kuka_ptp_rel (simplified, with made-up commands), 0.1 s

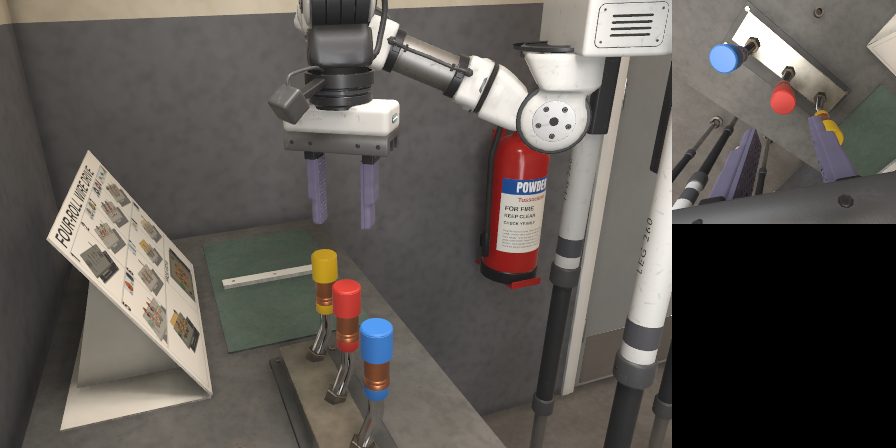R joints 12 111 -78 106 -66 95 25, 558 322 281, 0 0 -100, 95 -31 0, 45. Torso joints 663. Base. Camera 534 868 494, 5 -92 -38, -100 -5 -3

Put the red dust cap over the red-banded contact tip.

END
